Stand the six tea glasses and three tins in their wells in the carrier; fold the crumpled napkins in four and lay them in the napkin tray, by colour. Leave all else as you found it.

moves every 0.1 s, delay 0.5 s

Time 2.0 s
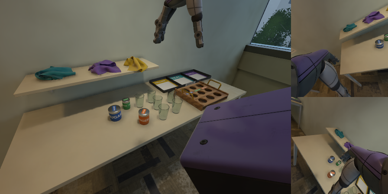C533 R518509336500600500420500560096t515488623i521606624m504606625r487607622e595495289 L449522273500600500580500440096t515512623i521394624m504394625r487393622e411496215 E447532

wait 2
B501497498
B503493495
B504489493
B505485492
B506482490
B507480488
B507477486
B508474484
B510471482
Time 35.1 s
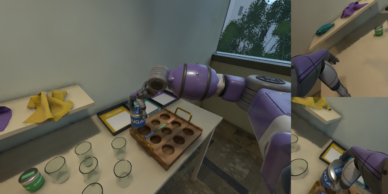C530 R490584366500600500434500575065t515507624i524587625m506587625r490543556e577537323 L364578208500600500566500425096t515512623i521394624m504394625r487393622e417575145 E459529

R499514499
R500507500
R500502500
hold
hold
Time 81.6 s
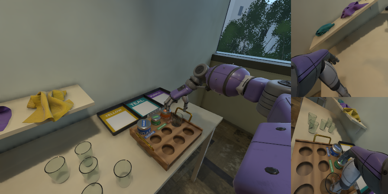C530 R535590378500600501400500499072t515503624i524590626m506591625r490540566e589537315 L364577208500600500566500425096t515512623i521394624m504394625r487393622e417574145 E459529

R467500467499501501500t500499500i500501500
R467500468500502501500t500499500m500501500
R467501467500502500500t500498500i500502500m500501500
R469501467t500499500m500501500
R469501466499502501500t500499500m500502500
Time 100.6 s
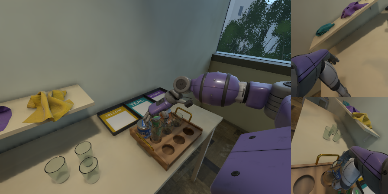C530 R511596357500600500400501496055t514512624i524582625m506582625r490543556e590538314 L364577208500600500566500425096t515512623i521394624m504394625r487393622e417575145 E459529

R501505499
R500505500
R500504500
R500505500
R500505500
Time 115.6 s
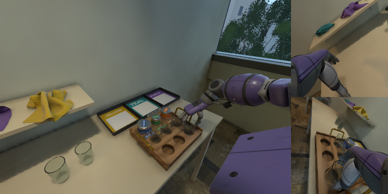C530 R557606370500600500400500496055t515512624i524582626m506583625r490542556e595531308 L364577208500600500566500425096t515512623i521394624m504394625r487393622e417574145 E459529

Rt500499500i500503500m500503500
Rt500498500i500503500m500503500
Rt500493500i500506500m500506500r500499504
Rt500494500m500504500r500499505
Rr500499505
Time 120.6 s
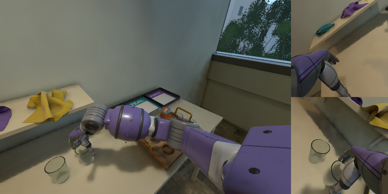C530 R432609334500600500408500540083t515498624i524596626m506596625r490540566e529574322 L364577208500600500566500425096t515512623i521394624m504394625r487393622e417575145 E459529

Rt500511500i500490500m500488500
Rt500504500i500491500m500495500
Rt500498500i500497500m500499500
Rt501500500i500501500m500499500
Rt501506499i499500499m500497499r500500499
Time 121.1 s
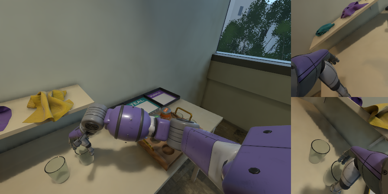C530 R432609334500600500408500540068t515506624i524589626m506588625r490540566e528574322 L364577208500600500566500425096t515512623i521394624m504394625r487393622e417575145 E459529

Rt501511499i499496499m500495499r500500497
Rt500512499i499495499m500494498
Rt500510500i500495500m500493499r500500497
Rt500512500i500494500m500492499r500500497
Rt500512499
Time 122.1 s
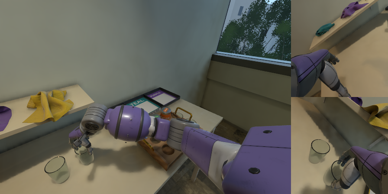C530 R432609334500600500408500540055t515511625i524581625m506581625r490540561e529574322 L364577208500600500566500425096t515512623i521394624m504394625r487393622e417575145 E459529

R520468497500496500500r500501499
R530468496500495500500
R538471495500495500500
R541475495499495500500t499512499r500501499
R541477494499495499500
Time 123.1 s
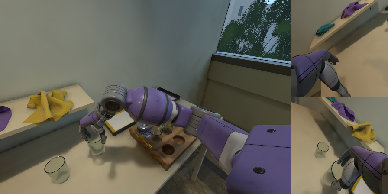C530 R454587331500600501404500529055t515511624i524581625m506581625r490543556e548563327 L364577208500600500566500425096t515512623i521394624m504394625r487393622e417575145 E459529

R546495512499495500500
R547497516499495500500
R544499516500495499500t501512499
R544499516500495499500
R544500516500495500500
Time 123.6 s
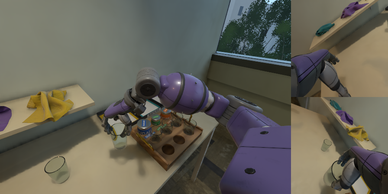C530 R475579331500600501402500521055t514511624i524581625m506581625r490543556e568555325 L364577208500600500566500425096t515512623i521394624m504394625r487393622e417575145 E459529

R546500517500495500500e522460474
R545501518499495500500
R545501519499495500500
R545502518500495499500
R544502518500495499500
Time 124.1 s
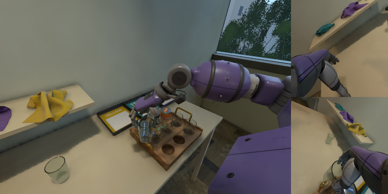C530 R500578339500600500401500511055t515511624i524581625m506581625r490543556e591535313 L364577208500600500566500425096t515512623i521394624m504394625r487393622e417575145 E459529

R543503517500495500500
R537511515500496500500
R528523511500497499500
R515531507500498499500
R506531503
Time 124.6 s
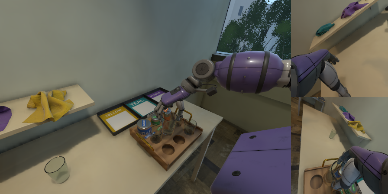C530 R525579349500600500400500502055t515511624i524581625m506581625r490543556e600519301 L364577208500600500566500425096t515512623i521394624m504394625r487393622e417575145 E459529

R501525500
R500518500
R500511500
hold
hold
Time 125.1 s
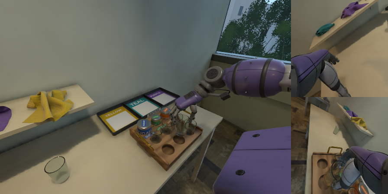C530 R540591355500600500400500496055t515511624i524581625m506581625r490543556e600521300 L364577208500600500566500425096t515512623i521394624m504394625r487393622e417574145 E459529

hold
R500501500
R500503500
R500505500
R500505500
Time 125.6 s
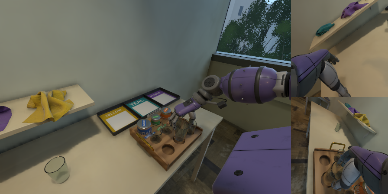C530 R540596356500600500400500496055t515511624i524581625m506581625r490543556e600523302 L364577208500600500566500425096t515512623i521394624m504394625r487393622e417574145 E459529

R499505500
R499504500
R500505500
R500505500
R500505500t502512499
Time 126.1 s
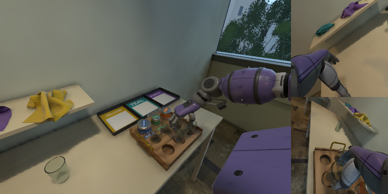C530 R540598356500600500400500496055t515511624i524581625m506581625r490543556e600523302 L364577208500600500566500425096t515512623i521394624m504394625r487393622e417574145 E459529

R500504500
R500504500
R500505500
R500505500
R500504500
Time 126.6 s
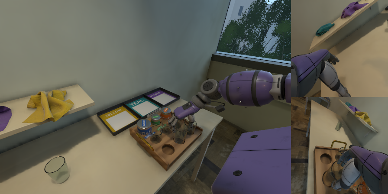C530 R540601356500600500400500496055t515511624i524581625m506581625r490543556e599524303 L364577208500600500566500425096t515512623i521394624m504394625r487393622e417574145 E459529

R500504500
R500505500t499512499
R500505500
R501505500
R501505500
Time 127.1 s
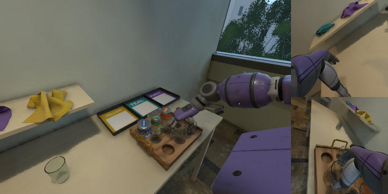C530 R540603356500600500400500496055t516511624i524581625m506581625r490543556e599525303 L364577208500600500566500425096t515512623i521394624m504394625r487393622e417574145 E459529

R500505500
R500500500
R500499500
hold
hold
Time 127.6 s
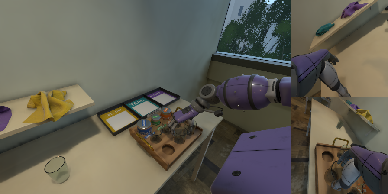C530 R540606356500600500400500496055t515511624i524581625m506581625r490543556e599526304 L364577208500600500566500425096t515512623i521394624m504394625r487393622e417574145 E459529

hold
hold
Rt500511499i499496500m500494499
Rt500504500i500498500m500498500
Rt500499500i500501500m500501500
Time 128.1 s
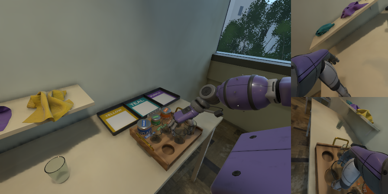C530 R540606356500600500400500496055t515511624i524580625m506581625r490543556e599526304 L364577208500600500566500425096t515512623i521394624m504394625r487393622e417575145 E459529

Rt500499500i500501500m500501500
Rt500499500i500502500m500502500
Rt500498500i500503500m500502500
Rt500496500i500505500m500505500
Rt500494500i500507500m500507500r500498505
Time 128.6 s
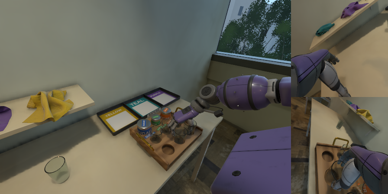C530 R540606356500600500400500496056t515510624i524581626m506582626r490543556e599526304 L364577208500600500566500425096t515512623i521394624m504394625r487393622e417574145 E459529

Rt500496500m500505500r500499505
Rr500499505
Rr500499505
Rr500499505
hold
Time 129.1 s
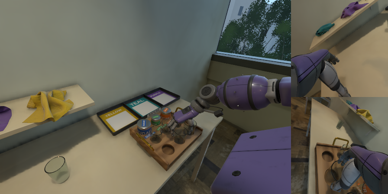C530 R540606356500600500400500496067t515505624i524587626m506587626r490542557e599526304 L364577208500600500566500425096t515512623i521394624m504394625r487393622e417574145 E459529

Rr500500502
hold
hold
R499492500t500501500
R499481500500502500500
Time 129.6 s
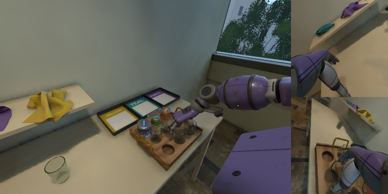C530 R540606356500600500400500496071t515503624i524590626m506590625r490540565e599526304 L364577208500600500566500425096t515512623i521394624m504394625r487393622e417574145 E459529

R497469499500503500500
R493462496500504500500t500499500m500501500
R481470492500504500500
R467484487500504500500i500501500m500501500
R458493484500505500500
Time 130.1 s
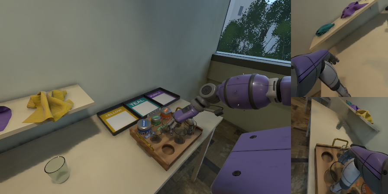C530 R540602356500600500400500497071t515504624i524590626m506590625r490540566e599524303 L364577208500600500566500425096t515512623i521394624m504394625r487393622e417574145 E459529

R457498483500505500500t500499500m500501500
R456500482500504501500
R457500483500504501500i500501500m500501500
R457500483500504501500
R456500482500504500500t500499500i500502500m500501500
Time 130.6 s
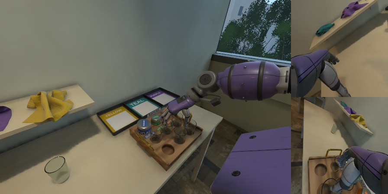C530 R527590350501600500400501505072t515503624i524590626m506590625r490540566e600520302 L364577208500600500566500425096t515512623i521394624m504394625r487393622e417574145 E459529

R457500482500504500500
R456500482500504501500t500499500m500501500
R456500483500504501500t500499500m500501500
R457501483500505500500t500499500m500501500e464539520
R456501483500504500500t500499500m500501500e460536518
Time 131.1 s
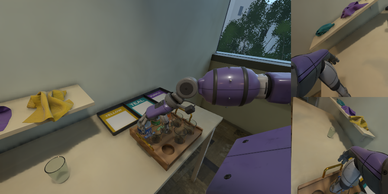C530 R503590341501600500401501513074t515502624i524592626m506592625r490540566e594531310 L364577208500600500566500425096t515512623i521394624m504394625r487393622e417574145 E459529

R456501483500504500500t500499500i500501500m500501500e456531516
R455501483500504500500m500501500
R456502485500504500500t500499500i500502500m500501500
R457503487500504500500m500501500
R456504488501504501500t500499500m500501500
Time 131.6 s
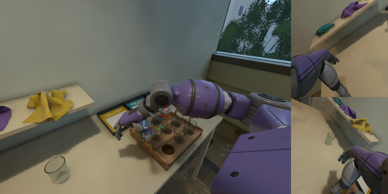C530 R482590332500600500402500520077t515501624i524593626m506593625r490540566e581549319 L364577208500600500566500425096t515512623i521394624m504394625r487393622e417574145 E459529

R455505489501504501500m500501500
R454506490500504500500t500499500m500501500
R455506491500504500500
R456507492501504501500t500499500i500501500m500501500
R455507492501504501500
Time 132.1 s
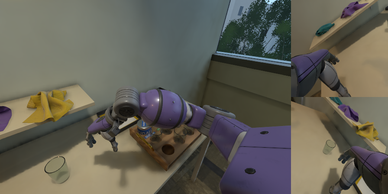C530 R455591324500600500404500528080t515499624i524595626m506594625r490540566e549566326 L364577208500600500566500425096t515512623i521394624m504394625r487393622e417575145 E459529

R455507493500504500500t500499500m500501500
R460511494500503500500
R465515494501503501500
R479521496e485505491
R492525499e499508495
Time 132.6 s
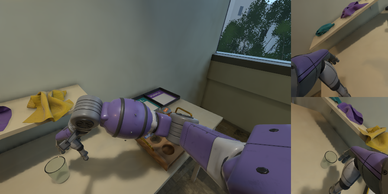C530 R432595319500600500406500535082t515498624i524595626m506595625r490540566e527570324 L364577208500600500566500425096t515512623i521394624m504394625r487393622e417574145 E459529

R500523502e505509497
R501517501
R500509500
hold
hold
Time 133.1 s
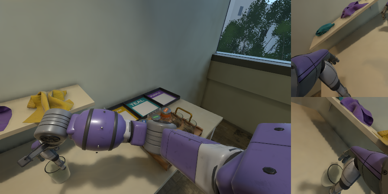C530 R415604316501600500408500540083t515497624i524596626m506596625r490540566e510572318 L364577208500600500566500425096t515512623i521394624m504394625r487393622e417575145 E459529

hold
Rt500502500i499499500m500499500
Rt500508500i499494500m500493500
Rt500512500i500489500m500488500
Rt500512500i500489500m500488500
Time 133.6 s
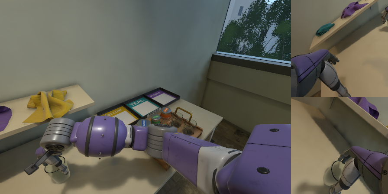C530 R415609316500600501408500540083t515497624i524596626m506596625r490540566e511574317 L364577208500600500566500425096t515512623i521394624m504394625r487393622e417575145 E459529

Rt500511500i500490500m500489500
Rt500503500i500500499m500499500
Rt500507500i500499500m500498499r500500498
Rt501511499i500497500m500496499r500500497
Rm500494499r500500497
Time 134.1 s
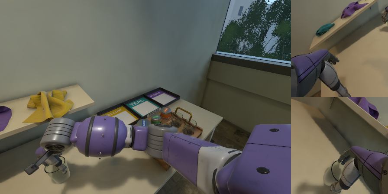C530 R415609316500600501408500540065t515507624i524587626m506587626r490540566e511574317 L364577208500600500566500425096t515512623i521394624m504394625r487393622e417574145 E459529

Rt500511499i499494500m500492499r500500497
Ri499493500m500491499r500500497
Rt500511499m500492499r500500497
Rr500500497
hold
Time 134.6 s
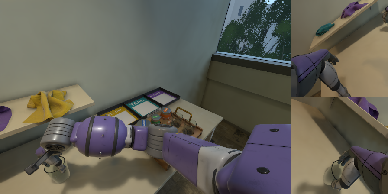C530 R415609316500600500408500540056t515512624i524583626m506583625r490540563e511574317 L364577208500600500566500425096t515512623i521394624m504394625r487393622e417574145 E459529

R501492500500499500500t500512499i500495499r500501497
R503481499500498500500
R511472499500497500500
R520468499500496500500r500501499
R529470501500496500500
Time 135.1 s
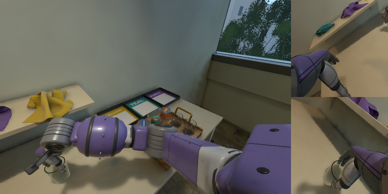C530 R415609316500600501408500540055t515512624i524582626m506582625r490540559e511574317 L364577208500600500566500425096t515512623i521394624m504394625r487393622e417574145 E459529

R536476502499495499500
R540478503499495499500
R541479503500495500500
R541480503500495499500e536488511
R540479503499496499500e536485510
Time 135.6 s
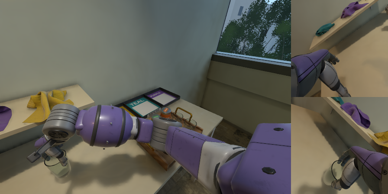C530 R423595316499600501406499534055t515512624i524582625m506582625r490542556e516570322 L364577208500600500566500425096t515512623i521394624m504394625r487393622e417575145 E459529

R540480505499496499500
R541485507500495499500
R543489510500495500500
R543493512499495500500
R543496513499495499500
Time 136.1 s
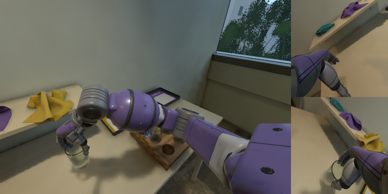C530 R442585317500600501404500526055t515512624i524582625m506582625r490542556e531566326 L364577208500600500566500425096t515512623i521394624m504394625r487393622e417575145 E459529

R544497515500495499500
R543498516500496500500
R542499516499496500500
R542500515499496499500
R541500515500496499500
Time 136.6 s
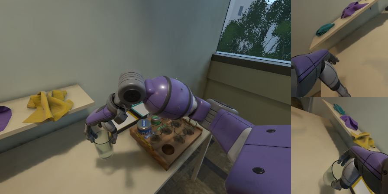C530 R465578322500600500402499517055t515512624i524582625m506582625r490542556e555559327 L364577208500600500566500425096t515512623i521394624m504394625r487393622e417575145 E459529

R542501515500495500500
R543501514500495500500
R543501514500496500500e523451472
R543502513500496500500
R543504513500495500500
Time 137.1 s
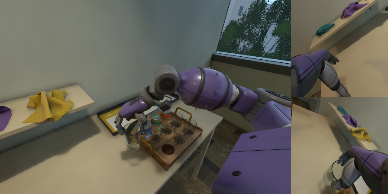C530 R491578331500600500400500508055t515512624i524582625m506582625r490542556e586541316 L364577208500600500566500425096t515512623i521394624m504394625r487393622e417575145 E459529

R542507513500495499500
R531516510500496499500
R518527506
R508531503t502512499i499495500r500501500
R502527501
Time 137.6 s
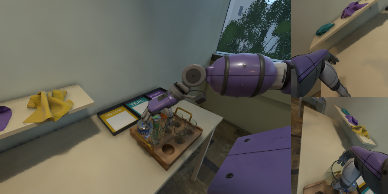C530 R512579338499600501400499501055t515512624i524582625m506582625r490542556e598520304 L364577208500600500566500425096t515512623i521394624m504394625r487393622e417575145 E459529

R500521499
R500515499
R500508500
hold
Rt499512499
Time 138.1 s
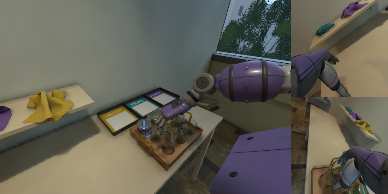C530 R524590342500600500400500496055t516512624i524582625m506582625r490543556e600518300 L364577208500600500566500425096t515512623i521394624m504394625r487393622e417575145 E459529

hold
hold
R500501500
R501504499
R501505499
